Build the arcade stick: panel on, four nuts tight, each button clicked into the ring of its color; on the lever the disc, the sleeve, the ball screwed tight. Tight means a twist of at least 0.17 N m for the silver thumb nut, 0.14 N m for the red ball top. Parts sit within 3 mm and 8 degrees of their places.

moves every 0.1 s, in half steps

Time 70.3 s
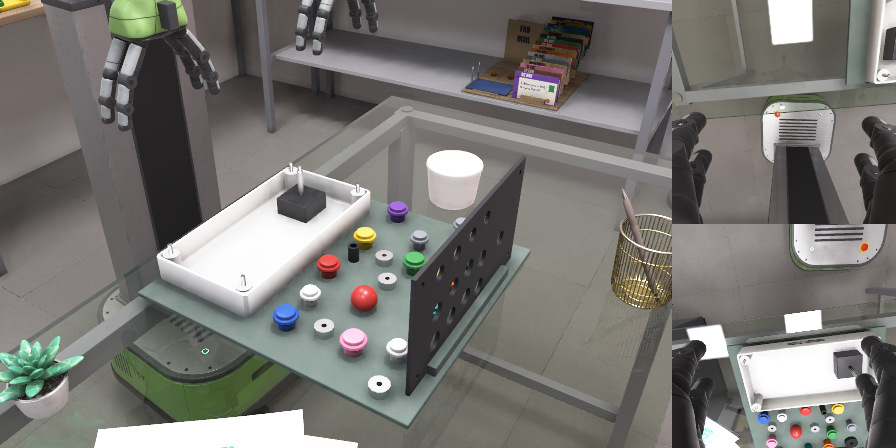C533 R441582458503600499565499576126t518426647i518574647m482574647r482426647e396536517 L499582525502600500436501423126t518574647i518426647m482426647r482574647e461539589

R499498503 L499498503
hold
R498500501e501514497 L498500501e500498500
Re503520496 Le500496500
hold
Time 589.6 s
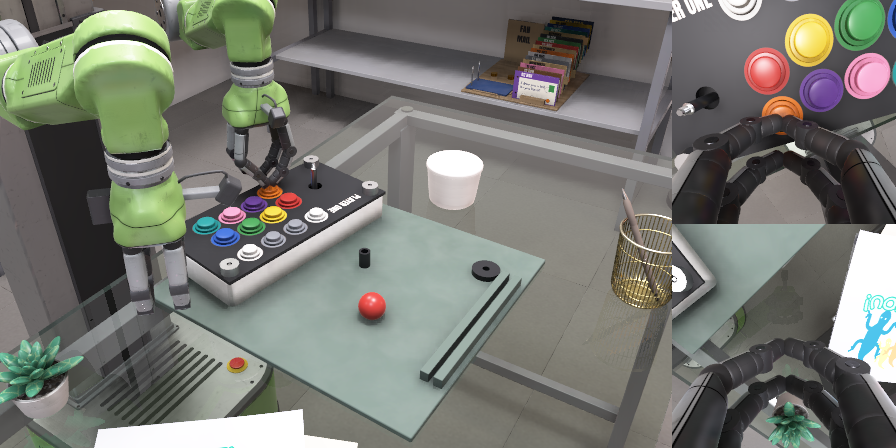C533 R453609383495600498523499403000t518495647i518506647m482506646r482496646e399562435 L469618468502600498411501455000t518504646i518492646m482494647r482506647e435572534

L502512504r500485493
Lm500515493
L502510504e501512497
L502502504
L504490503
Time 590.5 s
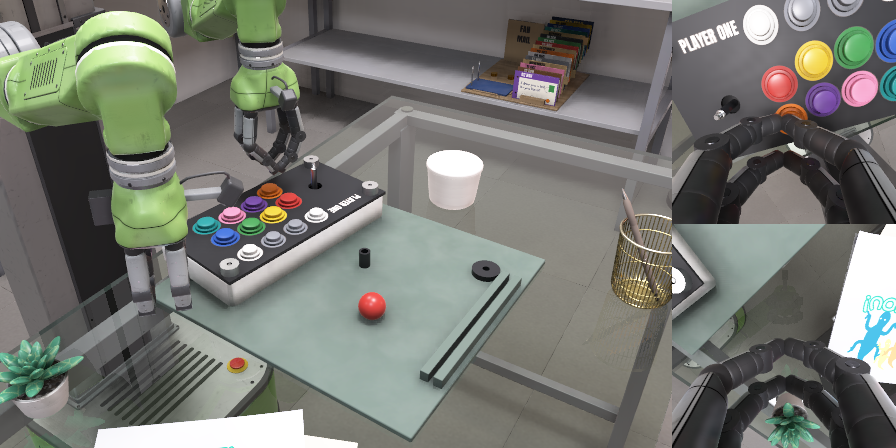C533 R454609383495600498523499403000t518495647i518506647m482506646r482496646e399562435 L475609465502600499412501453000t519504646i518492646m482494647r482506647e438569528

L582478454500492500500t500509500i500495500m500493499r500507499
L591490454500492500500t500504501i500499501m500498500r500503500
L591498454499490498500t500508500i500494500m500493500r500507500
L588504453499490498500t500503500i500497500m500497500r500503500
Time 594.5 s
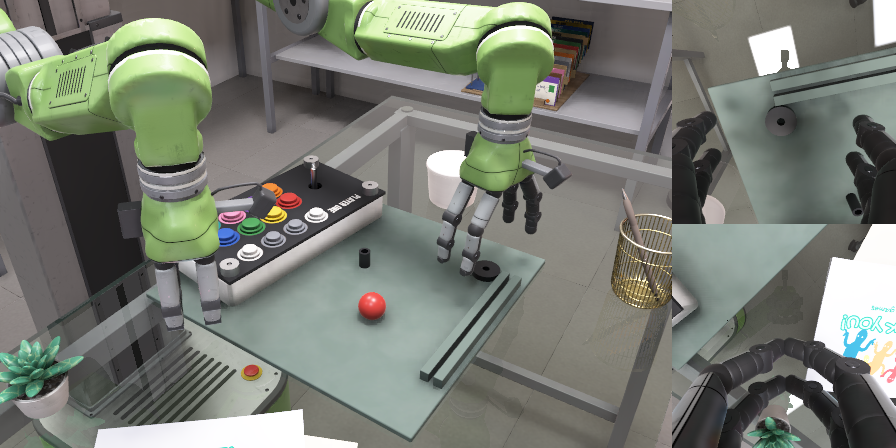C533 R462609378495600498523499403000t518495647i518506647m482506646r482496646e407562429 L548619425502600500425501434123t519570648i518430648m482430648r482570648e493554479

hold
hold
hold
L498488501
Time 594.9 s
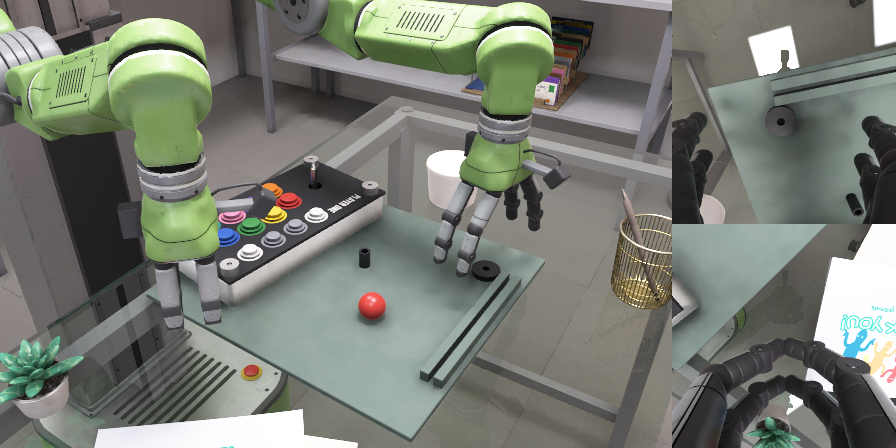C533 R462609377495600498523499403000t518495647i518506647m482506646r482496646e407562429 L548619425502600500425501434126t519574647i518427647m482426647r482574647e493554479

L498480501t500496500i500502500m500502500r500497500
L499484503t500496501i500504501m500504501r500496501
L499494503500502500500t500493502i500510503m500510503r500490503
L499502503t500497500i500503500m500503500r500497500
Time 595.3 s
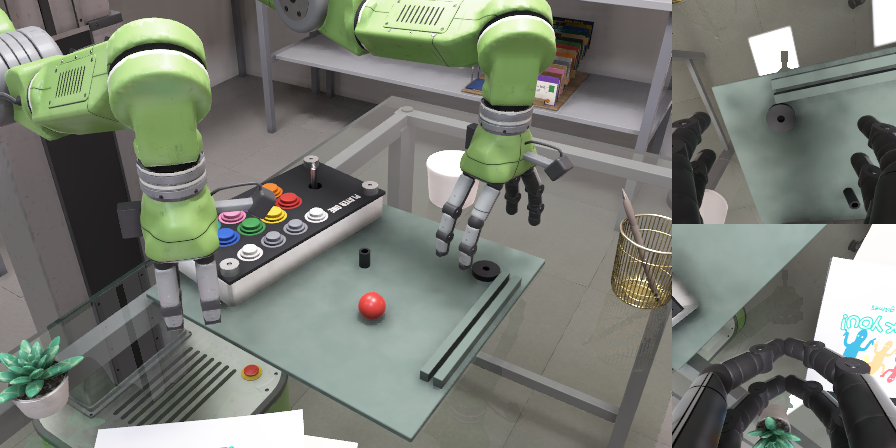C533 R462609377495600498523499403000t518495647i518506647m482506646r482496646e407562429 L548617425502600500424501435123t519569647i518431648m482431648r482570648e493553479

L499504503500502500500t500495499i500504499m500505499r500495499
L500504504500502500500t500492499i500506498m500507498r500493498
L498504505500504500500t500491500i500508499m500509499r500491499
L496506505t500492499i500509499m500510499r500490499
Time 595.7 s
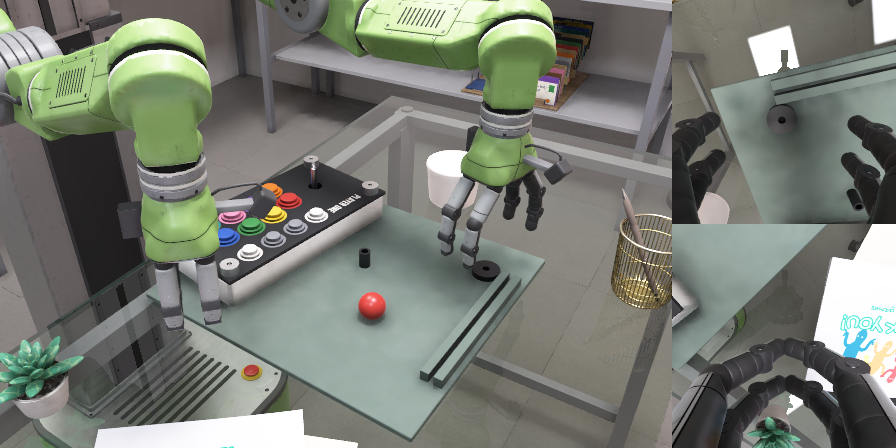C533 R462609377495600498523499403000t518495647i518506647m482506646r482496646e407562429 L548618425502600500423501436105t519560647i518439647m482440647r482560647e493553479

L496506502500502500500t500493500i500510500m500511500r500489500
L497506504500504500500t500494500i500511500m500511500r500488500
L497506504t500494500i500511500m500512497r500488497
L500506504498502501500t500494500i500511496m500512493r500488493
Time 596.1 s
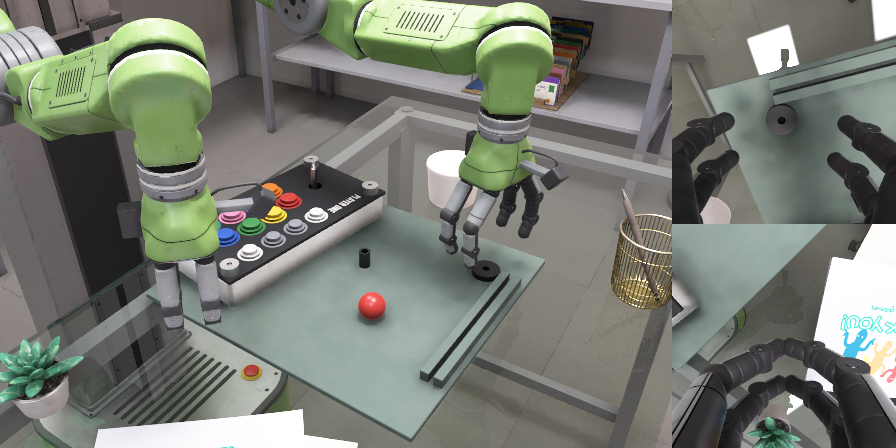C533 R462609377495600498523499403000t518495647i518506647m482506646r482496646e407562429 L547620426502600500422501438084t519552647i518452647m482453646r482546646e492554480

L500506504497502499500t500493500i500511491m500512488r500487487
L500506504499504498500t500492498i500512485m500512487r500488487
L499506503t500491494i500511488m500511491r500490491
L498504501t500491490i500509492m500503495r500497496
